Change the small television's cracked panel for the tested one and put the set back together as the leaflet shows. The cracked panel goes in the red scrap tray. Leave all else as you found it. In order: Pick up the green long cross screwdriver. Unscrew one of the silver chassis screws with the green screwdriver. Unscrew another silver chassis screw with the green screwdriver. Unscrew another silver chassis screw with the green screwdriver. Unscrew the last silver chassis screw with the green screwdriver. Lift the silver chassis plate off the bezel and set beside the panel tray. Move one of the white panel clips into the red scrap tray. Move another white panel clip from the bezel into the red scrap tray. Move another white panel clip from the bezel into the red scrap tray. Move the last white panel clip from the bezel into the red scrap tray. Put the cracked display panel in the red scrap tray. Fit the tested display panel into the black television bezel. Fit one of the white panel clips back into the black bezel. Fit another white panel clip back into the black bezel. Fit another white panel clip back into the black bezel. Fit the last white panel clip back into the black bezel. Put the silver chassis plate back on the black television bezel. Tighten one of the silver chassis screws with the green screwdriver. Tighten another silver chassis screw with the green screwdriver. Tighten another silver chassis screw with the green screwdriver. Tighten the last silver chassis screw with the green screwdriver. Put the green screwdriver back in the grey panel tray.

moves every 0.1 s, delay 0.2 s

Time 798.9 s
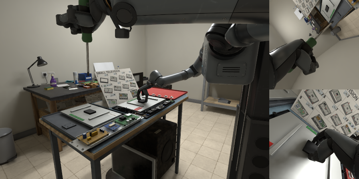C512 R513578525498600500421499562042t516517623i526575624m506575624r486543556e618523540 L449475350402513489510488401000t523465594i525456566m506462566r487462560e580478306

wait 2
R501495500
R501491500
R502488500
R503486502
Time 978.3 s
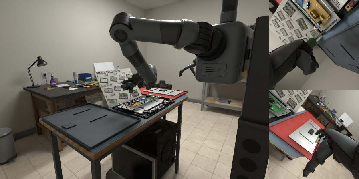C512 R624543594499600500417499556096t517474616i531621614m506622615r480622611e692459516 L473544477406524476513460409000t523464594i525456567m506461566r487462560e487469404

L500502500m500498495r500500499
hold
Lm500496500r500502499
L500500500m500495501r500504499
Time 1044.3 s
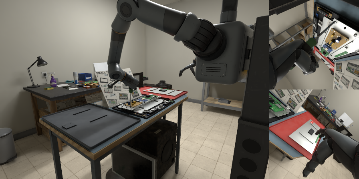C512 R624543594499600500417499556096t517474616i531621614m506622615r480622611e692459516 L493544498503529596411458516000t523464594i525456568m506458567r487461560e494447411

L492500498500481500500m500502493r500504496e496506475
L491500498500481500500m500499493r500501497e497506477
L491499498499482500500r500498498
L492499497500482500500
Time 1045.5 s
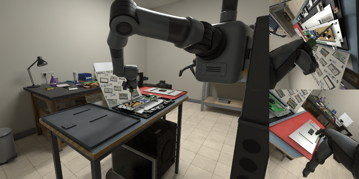C512 R624543594499600500417499556096t517474616i531621614m506622615r480622611e692458516 L481544494436530571425458450000t523465594i525456567m506462565r487464558e490467378

L495500497500488500500m500495500r500497503
L494499495500484500500m500494501r500496503e499492511
L494501493500482501500e498500508
L495501492500481501500m500497497r500499500e497507507
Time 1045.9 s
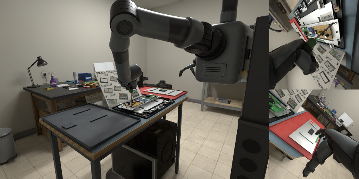C512 R624543594499600500417499556096t517474616i531621614m506622615r480622611e692459516 L479544492427530562432458440000t523465594i525456568m506460566r487462560e490465380

L496501492500481500500m500499494r500501498e497509507
L497500493500481500500e496507511
L499500495500486500500m500503495r500503497e497504510
Lm500503495r500503497e499501506
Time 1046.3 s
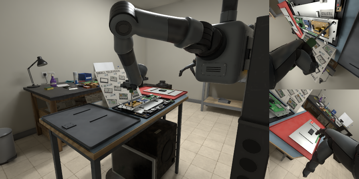C512 R624543594499600500417499556096t517474616i531621614m506622615r480622611e692459516 L476545488413529539451458424000t523464594i525456568m506458567r487461561e489467383

Lr500503496
Lm500502493r500501497
Lm500500493r500499498
L498499498500494500500m500499493r500497499
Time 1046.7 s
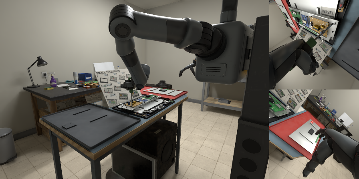C512 R624543594499600500417499556096t517474616i531621614m506622615r480622611e692458516 L475545486409529528461458418000t523465594i525456567m506461566r487464559e488468385

L497499495500487500500
L497499492500483500500
L499499491500481500500
L499500491500481500500
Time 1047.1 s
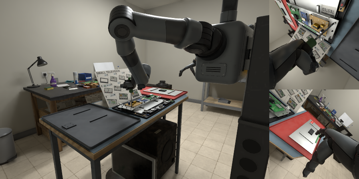C512 R624543594499600500417499556096t517474616i531621614m506622615r480622611e692458516 L474545485406529520469458415000t523465594i525456567m506461566r487463559e487468388

L499501492500481500500e498503522
L500501492500481500500e499503523
L501500491500481500500
L501499491500481500500
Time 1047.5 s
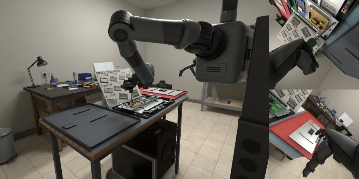C512 R624543594499600500417499556096t517474616i531621614m506622615r480622611e692459516 L474545480405529493494458410000t523465594i525456567m506461565r487463559e486470395

L502498492500481500500
L502498492500481500500
L502499492500481500500
L503500493500481500500
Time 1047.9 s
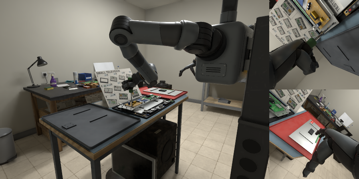C512 R624543594499600500417499556096t517474616i531621614m506622615r480622611e692459516 L474545475410529466520458411000t523465594i525456567m506461565r487463559e486472404

L504500493500481500500e502505518
L504499493500481500500m500498499r500500501
L504499493500481500500m500496499
L506500493500481500500r500499501e503501516
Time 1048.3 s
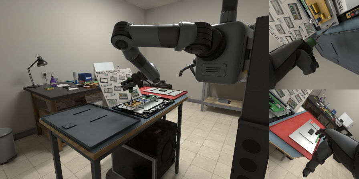C512 R624543594499600500417499556096t517474616i531621614m506622615r480622611e692459516 L476545470424529442544458421000t523465594i525456567m506462565r487463559e487475411

L507500494500482500500m500496499e505493519
L507500495500482500500m500497497e507489521
L508500495500481499500m500498496e507488519
L508499495500481500500e508486520
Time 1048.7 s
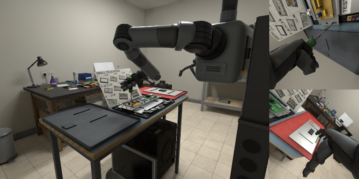C512 R624543594499600500417499556096t517474616i531621614m506622615r480622611e692458516 L479545467443529423565458436000t523464594i525456568m506459567r487462560e488475418

L507500495500481500500e509486519
L507500496500481500500e509487518
L508500497500482499500e510487517
L508500498501482500500e511486517
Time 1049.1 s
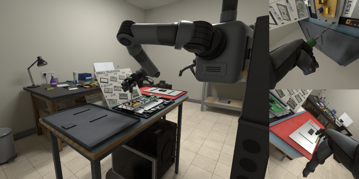C512 R624543594499600500417499556096t517474616i531621614m506622615r480622611e692459516 L484545464467528410580458457000t523464594i525456568m506459567r487462560e492470427

L509500499501481500500e512488517
L508498500501481500500e512488516
L508499498500482500500e512489514
L508499498500482500500e512489514
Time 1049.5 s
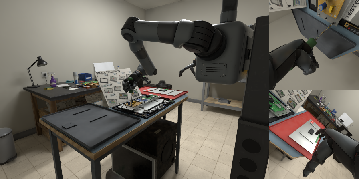C512 R624543594499600500417499556096t517474616i531621614m506622615r480622611e692459516 L489545463493529404589458481000t523464594i525456568m506459567r487462560e497465435

L508499500500481500500e510493512
L508500502501481500500e505500507
L509501502501482500500e503503505
L509501502500482500500e505501506
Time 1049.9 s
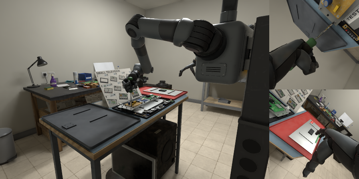C512 R624543594499600500417499556096t517474616i531621614m506622615r480622611e692458516 L493544463520528406591458507000t523464594i525456567m506459567r487462560e502461441

L508501501500481500500e503502505
L507500502500483500500e500504501
L505500502500487500500e498504499
L504501502501490500500e498504499
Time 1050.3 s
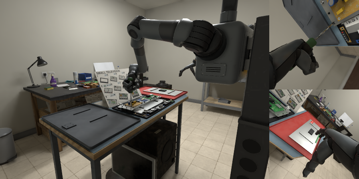C512 R624543594499600500417499556096t517474616i531621614m506622615r480622611e692458516 L498545464546529416585458532000t523464594i525456567m506459567r487462560e503462443

L504500502501492500500e499502499
L503499501500495500500
L501498501500498500500
L500500500
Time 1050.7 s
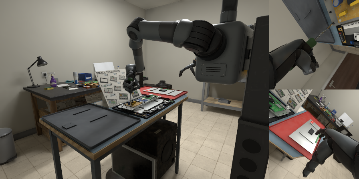C512 R624543594499600500417499556096t517474616i531621614m506622615r480622611e692459516 L501546465559529425578458546000t523464594i525456567m506459567r487462560e503464443

hold
hold
hold
L501499500498500501500
L501498501496499501500
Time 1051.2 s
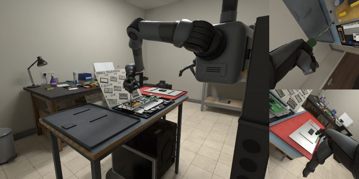C512 R624543594499600500417499556096t517474616i531621614m506622615r480622611e692459516 L501545466561529426577458547000t523465594i525456567m506459567r487462560e503464443

L501498501496499501500
L501498501496499501500
hold
hold
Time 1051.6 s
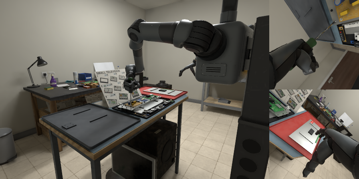C512 R624543594499600500417499556096t517474616i531621614m506622615r480622611e692459516 L501545466561526425578461550000t523465594i525456567m506459567r487462560e504465445

hold
L500501500500500500500
L500502500499500500500
L500502500
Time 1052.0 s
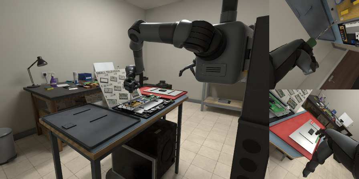C512 R624543594499600500417499556096t517474616i531621614m506622615r480622611e692459516 L502544466561525425577462551000t523465594i525456567m506459567r487462560e504466445

L500502500
L500502500
L500502500
hold
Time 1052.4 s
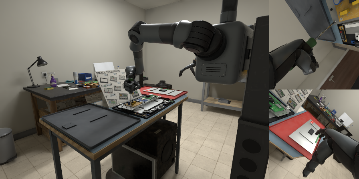C512 R624543594499600500417499556096t517474616i531621614m506622615r480622611e692459516 L502545466561524425577463551000t523465594i525456567m506459567r487462560e504467446

hold
L497501499500506500500
L495501497500512500500
L493502496500516500500m500501498r500501499
L491502496500518500500m500501496
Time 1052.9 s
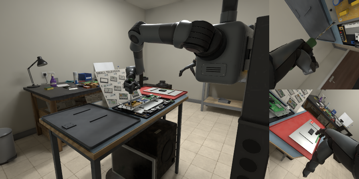C512 R624543594499600500417499556096t517474616i531621614m506622615r480622611e692459516 L501546466559524423579463549000t523465594i525456567m506459567r487462560e504467446

L491502496500519500500m500501494
L491502497499520500500m500500493r500501498e504491502
L491502498499520500500m500499492e505491502
L491502498499520500500r500500499e503491500
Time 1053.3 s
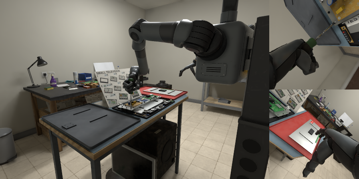C512 R624543594499600500417499556096t517474616i531621614m506622615r480622611e692459516 L497546464537525410589463526000t523465594i525457567m506460566r487463559e505464446

L490502498499520500500e502491499
L489501499499519500500
L490501499499519500500
L490502499499520500500
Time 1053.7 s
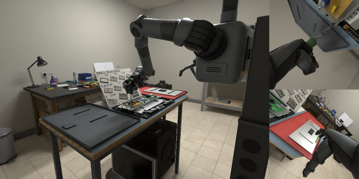C512 R624543594499600500417499556096t517474616i531621614m506622615r480622611e692458516 L492546463509525403593463499000t523465594i525457567m506461566r487463559e506460446

L491501500499520500500
L492501501499519500500
L492501502499519501500
L491501502499520501500
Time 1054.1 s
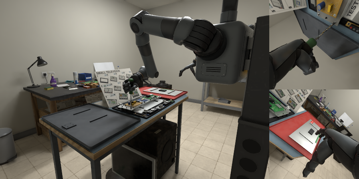C512 R624543594499600500417499556096t517474616i531621614m506622615r480622611e692459516 L487546463480525405588463472000t523465594i525456567m506461566r487463559e506455444

L492501503499520500500
L492501504499519500500e493497490
L492501504499519500500e489501486
L492501505499520501500e486504483
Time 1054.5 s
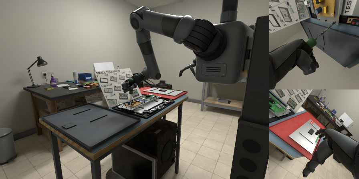C512 R624543594499600500417499556096t517474616i531621614m506622615r480622611e692459516 L482546465453525415576463447000t523465594i525456567m506461566r487463559e506451442

L494501505499520501500e483508479
L494501505500519500500e482510477
L494502506500519500500e483511476
L494501507499520501500m500498499r500499500e484512475
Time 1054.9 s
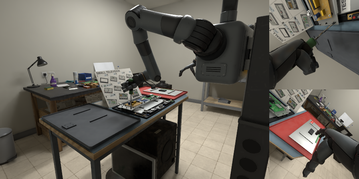C512 R624543594499600500417499556096t517474616i531621614m506622615r480622611e692459516 L478546468431524432558463427000t523465594i525456567m506461565r487463559e500453434

L496501507499520501500m500497499r500499501e485512473
L496501508500520501500m500496499r500498501e487512472
L497502508500520501500r500498501e488513471
L498502508499519501500m500497497e489513469
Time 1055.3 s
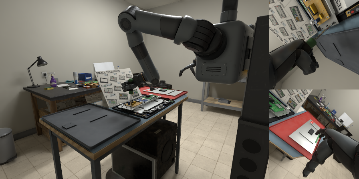C512 R624543594499600500417499556096t517474616i531621614m506622615r480622611e692458516 L475546472414525455534463414000t523465594i525456567m506461566r487463559e493457423

L498502508499520500500m500498495r500498500e491514468
L499502509500520500500e492513466
L500502508500520501500e494513467
L500502508499520501500m500500498r500501500e496513466
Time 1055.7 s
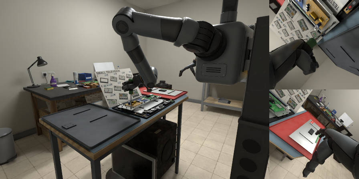C512 R624543594499600500417499556096t517474616i531621614m506622615r480622611e692459516 L474546477405525482508463408000t523465594i525456568m506459567r487462560e489462409

L501503507500517500500m500501496e498512470
L501503505500514500500m500501495r500502499e500509476
L500503503500509500500m500500493e500505486
Lm500499493e500503496
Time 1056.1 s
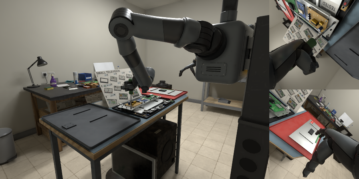C512 R624543594499600500417499556096t517474616i531621614m506622615r480622611e692458516 L474546482403524509482463409000t523465594i525456567m506460566r487463559e487467395

Lr500499500
hold
L500502500500500501500
L500502502500505501500e500505492
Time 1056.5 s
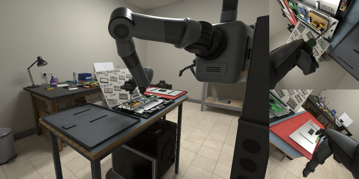C512 R624543594499600500417499556096t517474616i531621614m506622615r480622611e692458516 L474546483405525517475463411000t523465594i525457567m506461566r487463559e487468391

L500502504500511501500e501507484
L501501506500515500500
L502501508501518500500
L503501509501519500500
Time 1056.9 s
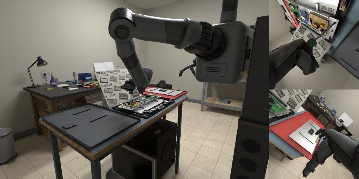C512 R624543594499600500417499556096t517474616i531621614m506622615r480622611e692459516 L475546485406524525468462413000t523465594i525457567m506461566r487463559e487469388

L504501508500519500500
L504501507500519500500
L504500506501519500500
L503500505501516500500
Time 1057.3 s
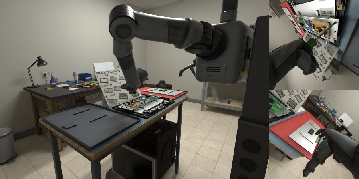C512 R624543594499600500417499556096t517474616i531621614m506622615r480622611e692458516 L477546489416524549445463425000t523465594i525457567m506461566r487463559e489469381

L503501504500513500500
L504501504500513500500
L504501504500513500500
L503502504500512500500
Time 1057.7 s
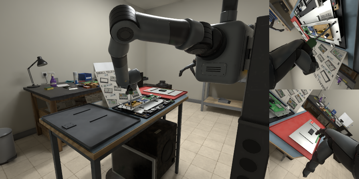C512 R624543594499600500417499556096t517474616i531621614m506622615r480622611e692458516 L479546492431524568429463441000t523465594i525456567m506461566r487463559e490471377

L504502504500513500500m500498499
L506502504500516500500m500497499r500499500
L506501503500518500500m500496499
L507502503500519500500m500496498
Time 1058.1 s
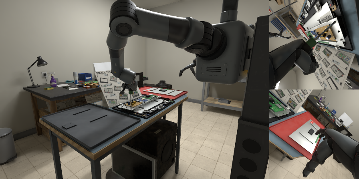C512 R624543594499600500417499556096t517474616i531621614m506622615r480622611e692458516 L482546494445524580419463455000t523465594i525456567m506461565r487463559e489465382

L508502503500519500500m500497496r500499499
L509502501500519500500m500498495
L510502501501519500500
L509502500501517500500
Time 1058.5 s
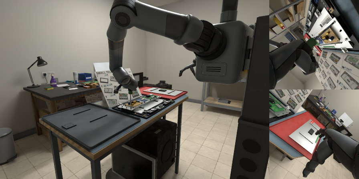C512 R624543594499600500417499556096t517474616i531621614m506622615r480622611e692458516 L486546497469524592410463480000t523465594i525456568m506459566r487462560e490457392

L507502500500515500500m500501497r500500499
L504502500501509500500m500501496
Lm500501495
Lm500500493r500499500
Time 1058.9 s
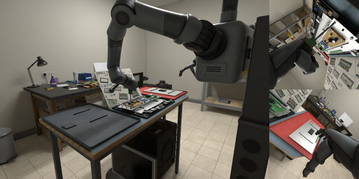C512 R624543594499600500417499556096t517474616i531621614m506622615r480622611e692458516 L490546497493525597407462503000t523465594i525456567m506459566r487463559e490455400

hold
L502502500501501500500m500499492r500498500
L504501500501506500500
L506501499501511499500
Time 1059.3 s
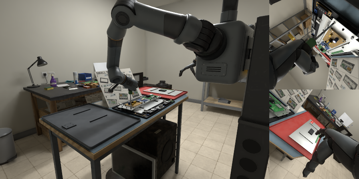C512 R624543594499600500417499556096t517474616i531621614m506622615r480622611e692458516 L490546497495525597408462505000t523465594i525456567m506460566r487463559e490455400

L507501498501515499500
L508501497501518500500
L509500497501520500500
L510500497501520499500
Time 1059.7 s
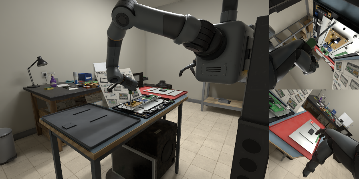C512 R624543594499600500417499556096t517474616i531621614m506622615r480622611e692458516 L493546497509525596409462518000t523465594i525456567m506460566r487463559e490456404

L510500496501520499500
L509500496501520500500
L508500495501519500500
L508501495500519500500
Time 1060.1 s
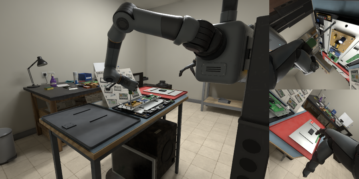C512 R624543594499600500417499556096t517474616i531621614m506622615r480622611e692458516 L498546495537524590418463544000t523465594i525456567m506461566r487462559e490458412

L507500494500520500500
L507500494500520499500
L506500494500519499500
L505500493500519500500
